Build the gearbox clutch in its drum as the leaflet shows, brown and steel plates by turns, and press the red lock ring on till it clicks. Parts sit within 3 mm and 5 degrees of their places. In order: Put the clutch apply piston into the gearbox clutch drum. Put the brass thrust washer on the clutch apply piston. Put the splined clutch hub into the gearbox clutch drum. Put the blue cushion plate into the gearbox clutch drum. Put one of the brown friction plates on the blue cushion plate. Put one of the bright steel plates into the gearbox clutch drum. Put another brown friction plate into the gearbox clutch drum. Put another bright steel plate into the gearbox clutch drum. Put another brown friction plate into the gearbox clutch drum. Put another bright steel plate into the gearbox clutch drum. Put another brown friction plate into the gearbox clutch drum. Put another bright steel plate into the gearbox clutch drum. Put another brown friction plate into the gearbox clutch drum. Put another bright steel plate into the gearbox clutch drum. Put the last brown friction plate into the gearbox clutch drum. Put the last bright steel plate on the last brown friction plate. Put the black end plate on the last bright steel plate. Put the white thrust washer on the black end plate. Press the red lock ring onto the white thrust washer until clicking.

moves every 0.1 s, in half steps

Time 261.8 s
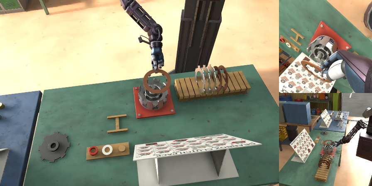C554 R506687415508490401503599490000t512533604i520543605m504544605r491535547l482535543e469624493

R460554501482482502500
R482556498491490501500
R494548498i497490495r500501500
R501532498
hold
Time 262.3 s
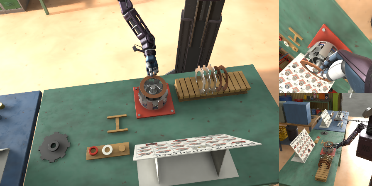C554 R502698415514485402503599485000t512532605i521543605m504544605r491536547l482535543e469632496

R502502501
hold
hold
R502502501498498499500
R500506500499498497500
R500510500499496496500
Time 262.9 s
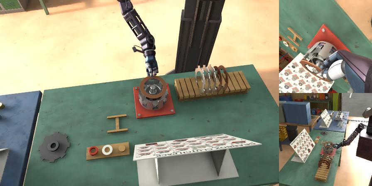C554 R502699415515484402504599485000t512532605i521543605m504544605r491536547l482535543e470633496

R500512500499496496500
R500520500501498496500
R502524501504498499500
R503522499510500501500
R502522501516500501500t503522490i497494497m500493496
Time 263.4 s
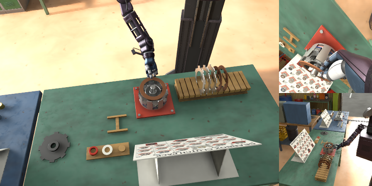C554 R502703415516487402506599487000t511531605i520540604m504542605r491536547l482535543e470635496

R501518498524500504500
R501514498530498504500i499498499
R501504496534498505500
R503504499534498505500i499494497e505454461
R503504499528498505500
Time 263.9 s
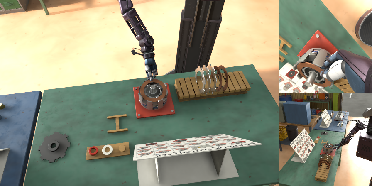C554 R502706415517511402503599512000t511532604i519542605m504543605r491536547l482535543e471627489

R503504499520500505500e506474475
R502502501512500502500
hold
hold
hold
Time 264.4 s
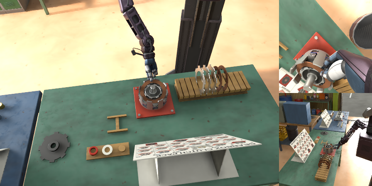C554 R502706415517520404501598521000t512533604i519543605m504542605r491536547l482535543e472623486

hold
Rt501511496i499496498m500496498
R501502503t499500500i500499500m500501500
Rt500498500i500502500m500502500e497506508
R501502504t500498500i500503500m500503500
R499502508
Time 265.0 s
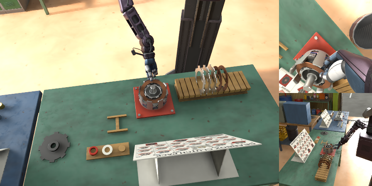C554 R502706415518520404501598521002t511529605i519544604m504542604r491536547l482535543e471623486

R499502516e490504522
R497500527i500502500m500504501e486508535
R497498535502500501500m499504501e484506541
R497484533508500503500e486482529
R499466527518498504500t501501500i501501501m500503500r500499504l500499503e490454511
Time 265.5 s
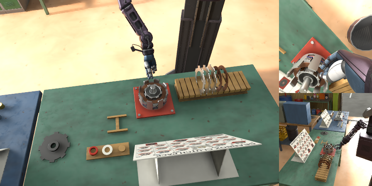C554 R501705422517524404500597524005t511529604i519547604m503547605r491536547l482535543e469623492

R500448519526498505500i501501501m501502500r500499503e496428492
R502440513532498506500i501501501m502501500r500498506l501498505
R501446509530500506500i500501500r500500503l500500503e503436492
R502460507522500503500m501500500r500501503e497462508
R503480505512500502500r500500502l500500501e497486508
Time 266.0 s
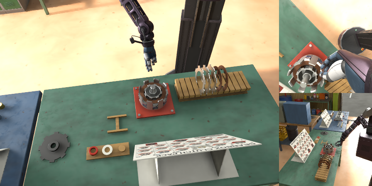C554 R500694425517544412497590544006t512530604i520548605m505548605r492535553l481534548e468609492

R501492503l500500501e499494502
R502498501502500501500e500496500
Rr500500501l500500501e499500502
Rr500500501
hold
Rr500499501
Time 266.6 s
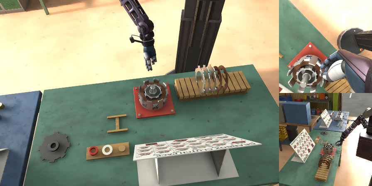C554 R500694425517545413497589546006t512530604i520549605m505549605r492534555l481534549e468608492

R506498500503502499500t500498500i500502500m500503500
R516496497506508496500l501499501
R529492495511514491500i500502500m500502500e504500487
R542488493519522487500e506504481
R549486493524526485500e511512474
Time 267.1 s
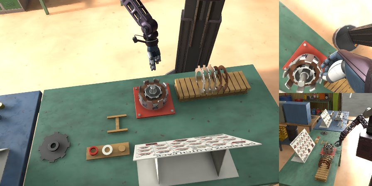C554 R506692424510553416508584554010t512528604i520551605m505551605r492534556l482533550e469608489

R551484492525528483500e511516474
R551484492525528483500e511516474
R552484490525528483500e515508467
R552486490525528483500
R554486491525528483500
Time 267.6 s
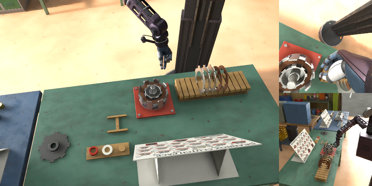C554 R518689423500569427534568565010t512528604i520551605m505551605r492534556l482533550e473610481

R552484490525530483500
R549484491525530483500
R549484491523528482500
R549486491523528482500
R552486490525528483500
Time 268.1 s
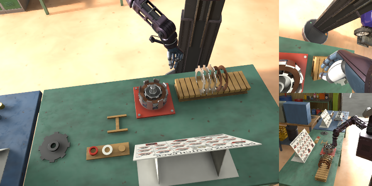C554 R529686421495583444559548565010t512528604i520551605m505551605r492534556l482533550e479610472

R549486491525528483500
R550484489525528483500
R549486491525528483500
R549486491525528483500
R547486491522528484500
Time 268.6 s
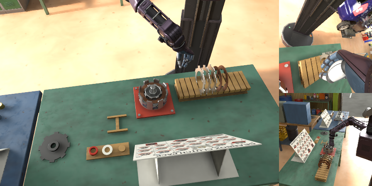C554 R541683419497593464579524556010t512528604i520551605m505551605r492534556l482533550e485612465

R547486491522528484500e523504476
R549486491523528482500e522502478
R549486491525528483500
R547486491525528483500
R547488491525528483500
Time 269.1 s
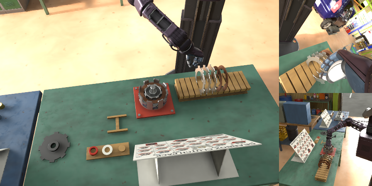C554 R553680417504599484592502538010t512528604i520551605m505551605r492534556l482533550e491614460

R547486491523530482500
R549488491523530482500
R547486491523530482500
R541498493520524486500
R527514496514514490500
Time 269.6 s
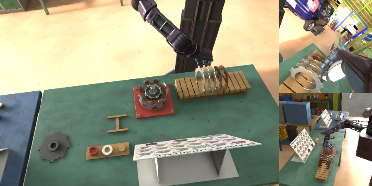C554 R564678415516599501598484515010t512528604i520551605m505551605r492534556l482533550e495618457

R515522501506508496500e508516496
Re503504499
R503504503500500500500
hold
hold
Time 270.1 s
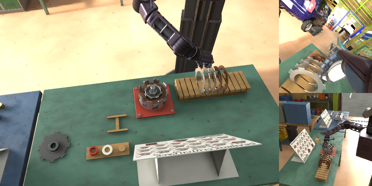C554 R565681415517598502598483513010t512528604i520551605m505551605r492534556l482533550e496620456

R504514499
R504530499
R504544499
R504546501
R504538501
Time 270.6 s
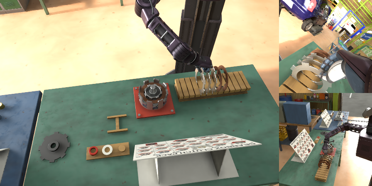C554 R565689414517598503598483513010t512528604i520551605m505551605r492534556l482533550e498625456

R504526501t501505500i500496500m500495500
R502514501
Rt501505500i500495500m500496500
Rt500502500i500495500m500495500
Rt500499500i500495500m500495500
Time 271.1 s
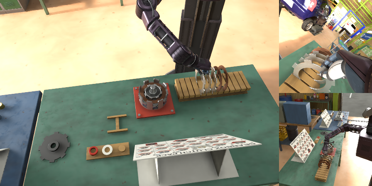C554 R565692414517598502598483513001t513532605i520545606m505545606r492534556l482533550e498628456

Rt500505498i500499499m500499499
Rt501514495i499496498m499497497r500500498l500500499
Rt502522491i498494496m499494495l500500498
Rt503521491i498492496m499491495r500500497l501500498
Ri498491496l501500498
Rr500500498l501500498
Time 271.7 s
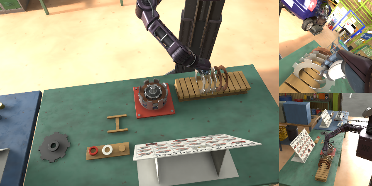C554 R565692414517599502598483513000t513534604i520545605m505545605r492533553l483533547e498628456

Rr500500498
Rr500500498l500500498
R504494501
R504476501r500500498l500500498e494476500
R504450501
R503414503
R503386503i497491496r500501498l500501499
